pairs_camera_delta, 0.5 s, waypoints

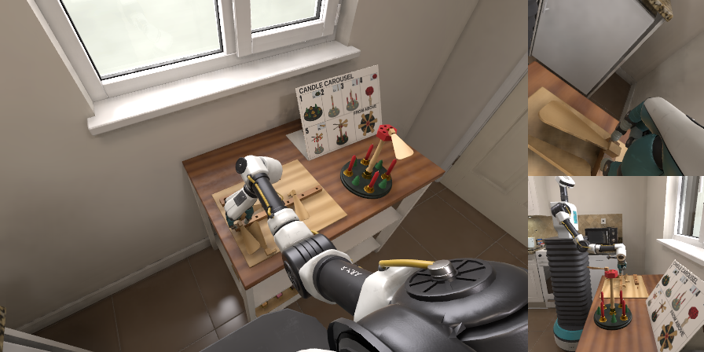R -77 157 841, -1 64 77, -87 37 -31, 14, tips 15 26 125, 16 67 125, 6 43 74, -10 40 66, -22 39 60. Base. Head -28 49. Camera 1560, 0 -66 -75

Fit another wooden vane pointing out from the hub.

position x=+0 y=+0 z=+0 grip=-14 thumb thumb_x=+0 thumb_y=+11 thumb_z=+0 index index_x=+0 index_y=-8 index_z=+0 middle middle_x=+0 middle_y=+0 middle_z=-1 ring ring_x=+0 ring_y=+0 ring_z=-1 little little_x=+0 little_y=+0 little_z=+0 | base forward=+0 left=+0 turn_left=+0.0
